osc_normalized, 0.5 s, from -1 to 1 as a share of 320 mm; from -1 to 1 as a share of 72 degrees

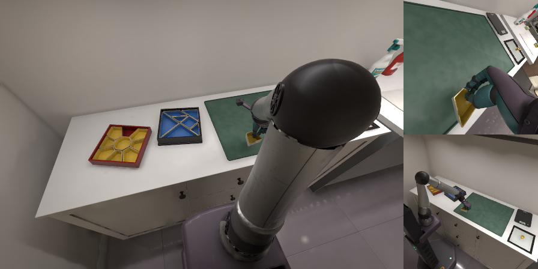R 414 -217 77, -7 12 -99, 52 -84 -14, 0, tips 15 40 124, 24 52 125, 6 53 125, -10 40 60, -21 40 54. Base. Camera 16 135 651, 62 -15 -77, -23 -97 0

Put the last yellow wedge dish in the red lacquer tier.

[0.124, 0.404, 0.031, 0.003, -0.002, 0.443, 1.00, 0.000, 0.000, 0.000, 0.000, 0.000, 0.000, 0.000, 0.000, 0.000, 0.000, 0.005, -0.008, -0.002, 0.006, -0.011, 0.000, 0.000, 0.000]
